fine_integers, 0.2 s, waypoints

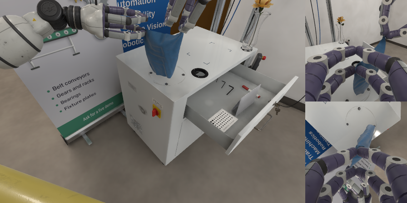R 779 120 1186, 36 37 -85, -90 -11 -43, 0, tips 30 -8 235, 29 14 236, -29 8 236, -29 -11 235. L 826 277 1137, 46 -87 -17, -89 -46 -1, 0, tips 29 8 235, 29 -11 236, -29 -13 236, -29 11 236. Camera 149 23 1397, 67 20 -71, 29 -96 0
77913,11964,118614,-20093,16455,-600,0,2976,-812,23495,2948,1439,23591,-2948,840,23555,-2948,-1112,23511,82608,27690,113699,17094,-10400,14411,0,2935,841,23502,2948,-1100,23555,-2948,-1274,23578,-2948,1107,23630

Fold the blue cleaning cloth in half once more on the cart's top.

78076,12143,117898,-18572,17673,199,0,2963,789,22756,2948,-983,22468,-2948,-1431,22456,-2948,1137,22456,83995,27926,114007,17750,-10972,13645,0,2935,-667,22747,2948,1209,22488,-2948,1131,22473,-2948,-1416,22401
